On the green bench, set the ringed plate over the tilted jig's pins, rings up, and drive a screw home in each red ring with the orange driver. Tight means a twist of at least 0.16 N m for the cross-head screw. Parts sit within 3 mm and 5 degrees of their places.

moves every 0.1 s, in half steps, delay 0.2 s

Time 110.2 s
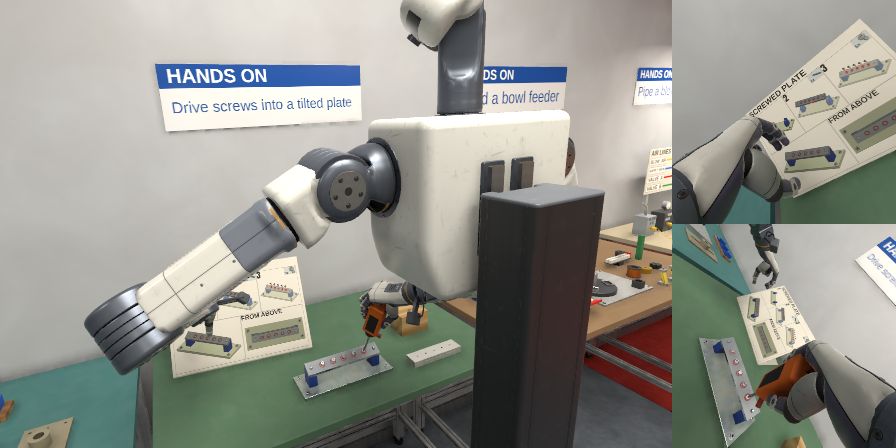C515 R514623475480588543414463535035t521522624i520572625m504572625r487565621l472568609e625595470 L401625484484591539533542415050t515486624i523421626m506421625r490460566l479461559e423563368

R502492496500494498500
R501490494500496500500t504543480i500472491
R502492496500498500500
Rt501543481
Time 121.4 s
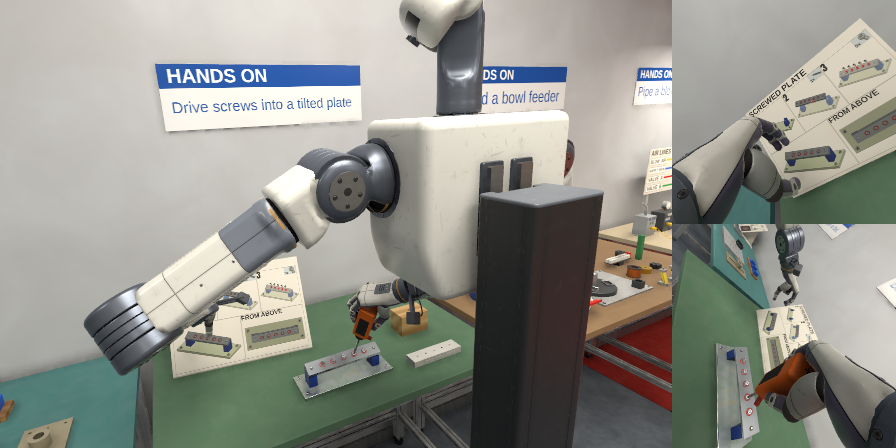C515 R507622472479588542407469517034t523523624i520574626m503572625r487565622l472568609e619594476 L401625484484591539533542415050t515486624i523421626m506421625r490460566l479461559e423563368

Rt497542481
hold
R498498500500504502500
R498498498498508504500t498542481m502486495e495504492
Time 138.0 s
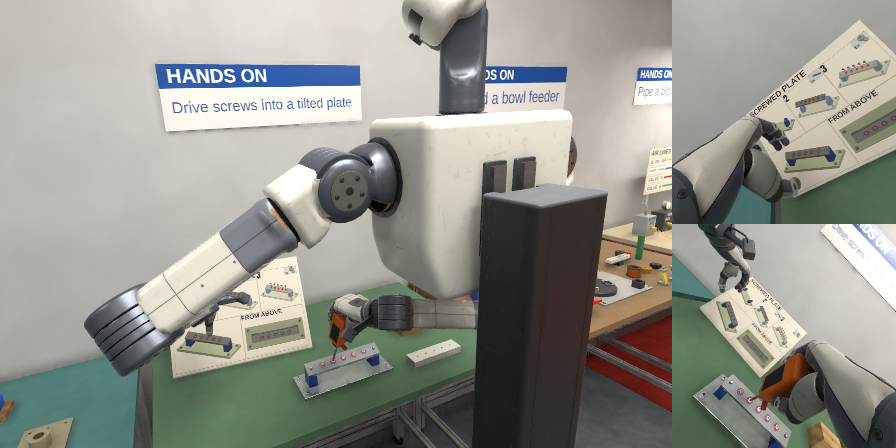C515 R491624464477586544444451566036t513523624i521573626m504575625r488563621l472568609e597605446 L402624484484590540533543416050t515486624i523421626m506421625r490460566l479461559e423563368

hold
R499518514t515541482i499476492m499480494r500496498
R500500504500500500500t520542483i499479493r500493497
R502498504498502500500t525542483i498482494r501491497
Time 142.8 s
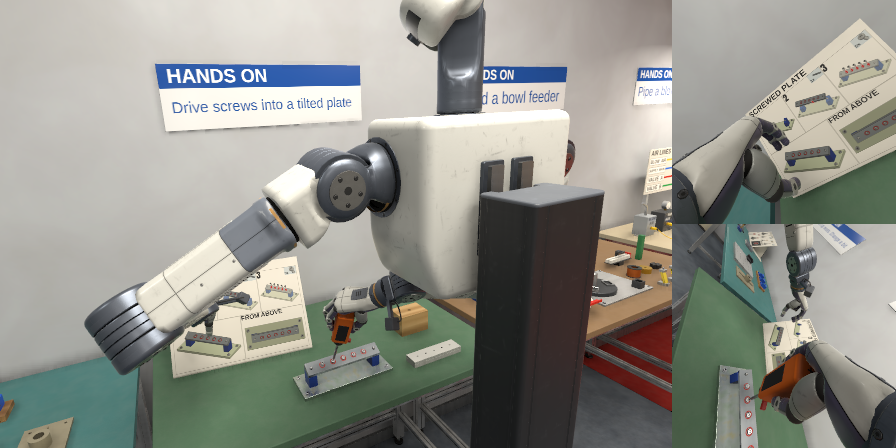C515 R493622464477588541405470511036t512523624i522572626m504575626r488562620l472568609e603599474 L401625484484591539533542415050t515486624i523421626m506421625r490460566l479461559e423563368

R485492487493536517500t505542482r500500501e479520440
R481494486494536519500r500501500e474520434
R479494486492538519500r500502500e470518430
R479496488491538517500
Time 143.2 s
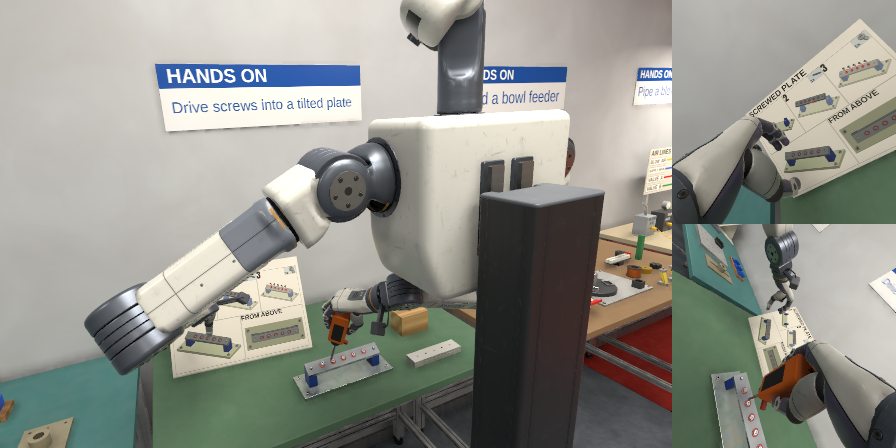C515 R490621462477588542413462532036t512523624i522572626m504575626r488563621l472568609e601602465 L401625484484591539533542415050t515486624i523421626m506421625r490460566l479461559e423563368

R481496490493538517500t506542482r500498500
R485498489493536517500r500496499
R489498491495530514500
R494498495495524512500r500502500
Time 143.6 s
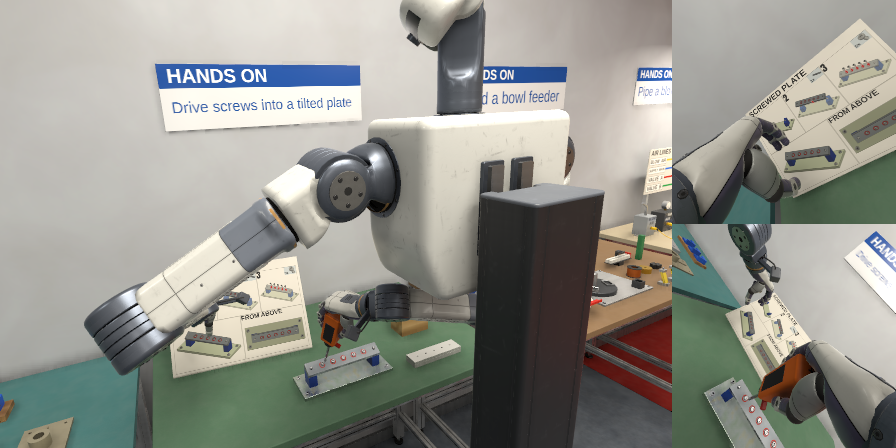C515 R486620460477587544430454555036t512523624i522572626m504575626r488563621l472568609e594605451 L401625484484591539533542415050t515486624i523421626m506421625r490460566l479461559e423563368

R496498498497514506500
R500500500498506502500
R500498500r501498500
Rr501496499
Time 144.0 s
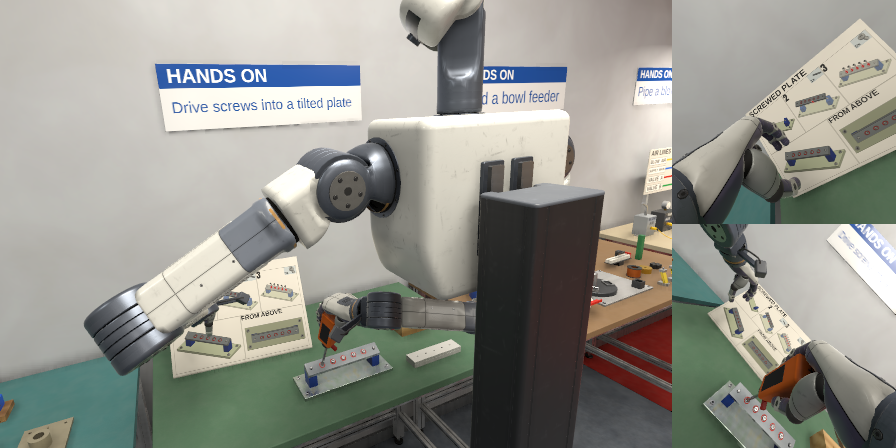C515 R485620459478587544441452565036t512523624i522572626m504575626r488563621l472568609e590606443 L401625484484591539533542415050t515486624i523421626m506421625r490460566l479461559e423563368

hold
Rr500501500
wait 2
R500498500502500502500r500498500
R502500502
R502502502
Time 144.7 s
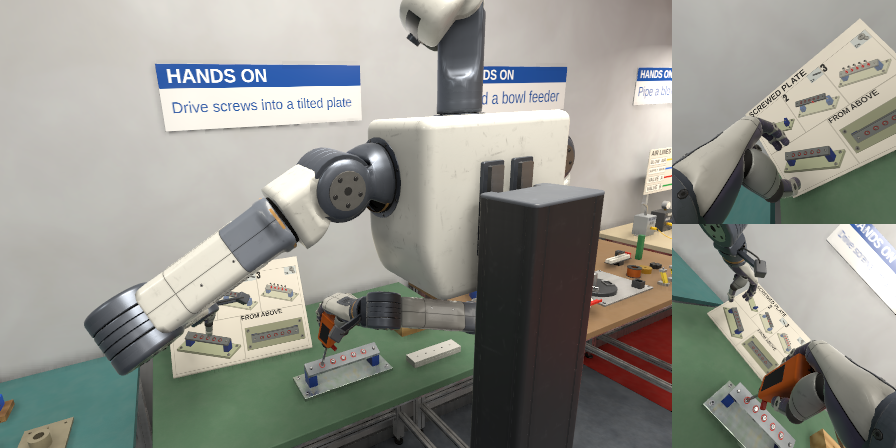C515 R485620459478587544442452565036t512523624i522572626m504575626r488563621l472568609e590606443 L401625484484591539533542415050t515486624i523421626m506421625r490460566l479461559e423563368

R500504502t507543482r500502500
R498504502
R498504504
R498502502r500498499
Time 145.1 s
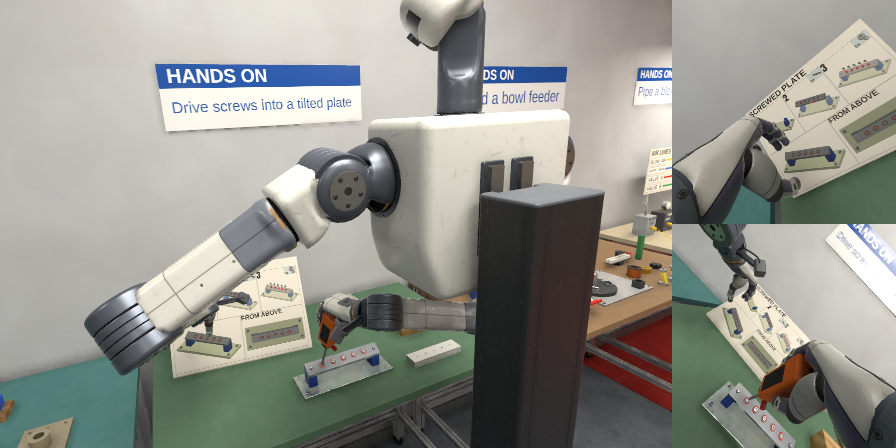C515 R485621460477586545442451565036t512523624i522572626m504575626r488563621l472568609e591606443 L401625484484591539533542415050t515486624i523421626m506421625r490460566l479461559e423563368

Rr500496499
hold
Rt506543481r500499500
Rr500503501
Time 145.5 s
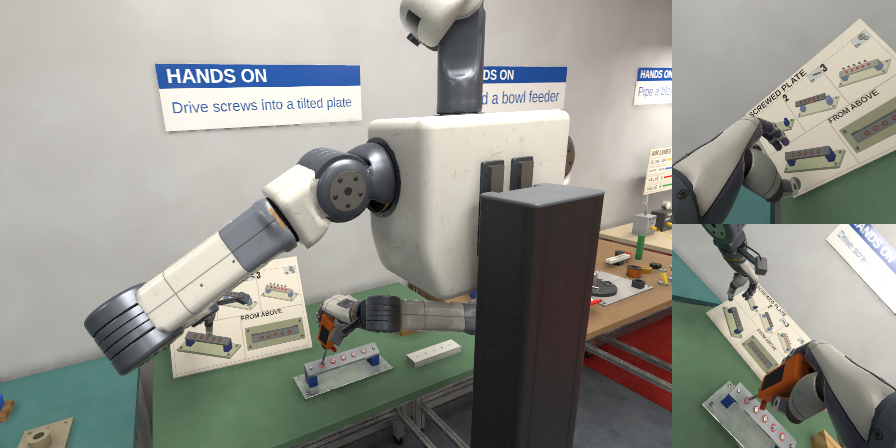C515 R485622460477586545442451565036t513523624i522572626m504575626r488562620l472568609e591606444 L401625484484591539533542415050t515486624i523421626m506421625r490460566l479461559e423563368

R500500502
R498506504
R499510506r500499500
R499512506
R499514508
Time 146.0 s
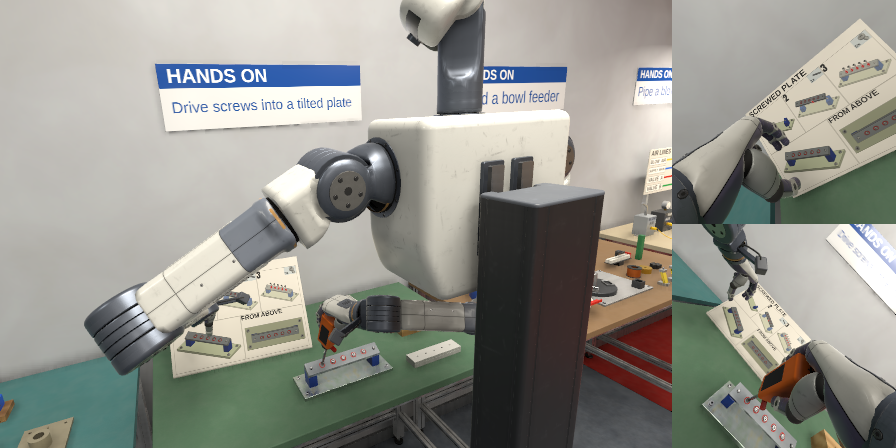C515 R485622461477586545442451565036t513523624i522573626m504575626r488563621l472568609e591606444 L401625484484591539533542415050t515486624i523421626m506421625r490460566l479461559e423563368

R497516508500502500500r500501500
R497516510
hold
R499518512m499482494r501498500
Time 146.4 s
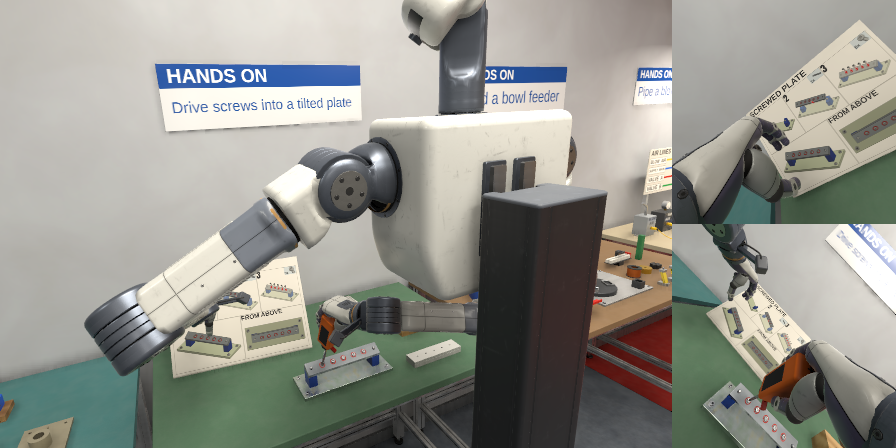C515 R484623460476586545443450565036t513523624i522572626m504575626r488563621l472568609e590605444 L401624484484590539533543416050t515486624i523421626m506421625r490460566l479461559e423563368

hold
hold
Rr500502500
R497518512
